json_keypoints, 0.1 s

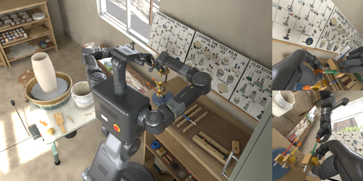R 473 106 312, 44 -13 -89, 26 96 -1, 25, tips 15 28 124, 24 69 125, 6 68 124, -10 43 56, -22 42 51. L 502 217 284, -24 -91 -34, -97 26 0, 8, tips 15 -36 125, 24 -57 125, 6 -59 126, -10 -43 56, -22 -42 51. Base. Camera -604 -685 1315, 53 51 -67, 69 -72 0
{"right": {"points": [420.8, 121.8, 419.1, 467.2, 84.5, 312.5, 479.1, 128.0, 312.0], "thumb": [15.5, 28.3, 124.3], "index": [24.0, 69.0, 125.4], "middle": [6.4, 67.8, 124.1], "ring": [-10.0, 42.6, 56.0], "little": [-21.8, 41.8, 50.7]}, "left": {"points": [531.0, 326.4, 325.0, 488.8, 221.0, 283.8, 515.5, 213.9, 283.8], "thumb": [15.0, -35.6, 124.9], "index": [24.0, -57.4, 125.4], "middle": [5.8, -59.1, 125.7], "ring": [-10.1, -42.8, 56.0], "little": [-21.9, -41.9, 51.0]}, "base": [0.0, 0.0, 0.000]}

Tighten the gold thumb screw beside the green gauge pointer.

{"right": {"points": [419.4, 102.9, 420.3, 475.1, 84.0, 313.2, 471.0, 130.3, 312.9], "thumb": [15.5, 26.3, 124.3], "index": [24.1, 69.0, 125.4], "middle": [6.4, 66.8, 124.1], "ring": [-10.6, 42.0, 56.6], "little": [-21.4, 41.8, 50.6]}, "left": {"points": [530.6, 326.0, 325.2, 492.0, 219.6, 284.0, 511.3, 214.5, 284.0], "thumb": [15.5, -45.1, 122.0], "index": [22.0, -53.4, 123.4], "middle": [5.7, -53.0, 122.9], "ring": [-10.2, -43.0, 56.4], "little": [-21.5, -42.0, 51.0]}, "base": [0.0, 0.1, 0.000]}
